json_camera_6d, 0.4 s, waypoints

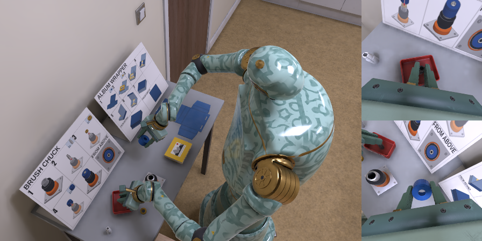R -164 89 1422, -55 59 59, -62 -76 18, 43. L -251 328 1356, -68 28 68, 26 -77 58, 13. Base. Camera 2137, 1 -60 -80
{"right": {"position": [-0.164, 0.089, 1.422], "rotation": [-0.556, 0.268, -0.787, -0.624, -0.760, 0.182], "gripper": 0.043}, "left": {"position": [-0.251, 0.328, 1.356], "rotation": [-0.684, -0.569, -0.456, 0.257, -0.774, 0.579], "gripper": 0.013}, "base": [0.000, 0.000, 0.000]}

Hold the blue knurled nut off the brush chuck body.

{"right": {"position": [-0.164, 0.089, 1.422], "rotation": [-0.555, 0.268, -0.787, -0.624, -0.760, 0.182], "gripper": 0.033}, "left": {"position": [-0.251, 0.328, 1.356], "rotation": [-0.684, -0.569, -0.456, 0.257, -0.774, 0.579], "gripper": 0.036}, "base": [0.000, 0.000, 0.000]}
